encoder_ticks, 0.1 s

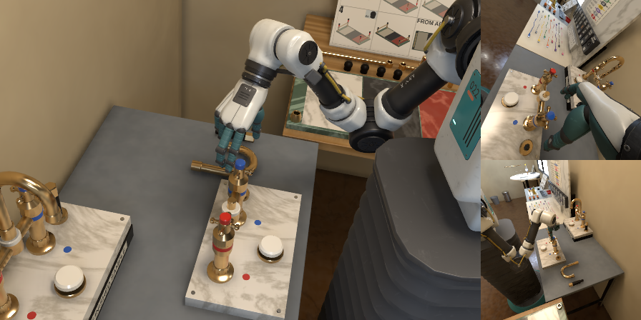R joints 10 18 133 51 -108 -24, 384 -183 243, 0 0 -100, 55 83 0, 96, tips 15 -12 123, 24 106 124, 6 101 125, -10 40 66, -21 39 60. Torso joints 449. Base. Camera 454 585 938, -7 -73 -69, -100 1 8
2166,2256,3561,2628,820,1774,96,15,-12,123,24,106,124,6,101,125,-10,40,66,-21,39,60,449,0,0,2048

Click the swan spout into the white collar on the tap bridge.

2166,2257,3561,2628,820,1774,96,15,-12,123,24,106,124,6,106,125,-10,40,66,-21,39,59,449,0,0,2048
